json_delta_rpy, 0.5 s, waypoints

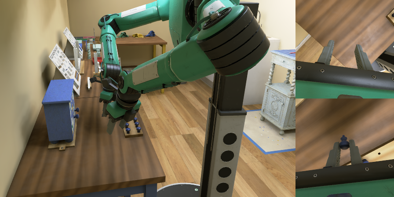R 456 -31 85, 19 -3 -98, -26 -96 -2, 20. L 390 297 185, 29 -31 -90, -74 -68 0, 46. Base. Camera 343 1092 625, -7 -92 -39, -100 7 1

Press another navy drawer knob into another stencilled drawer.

{"right": {"position": {"x": 52.6, "y": 51.2, "z": -9.8}, "rotation": {"roll": -7.9, "pitch": -29.6, "yaw": 18.5}, "grip": 0.09}, "left": {"position": {"x": 0.0, "y": 0.0, "z": -0.2}}}
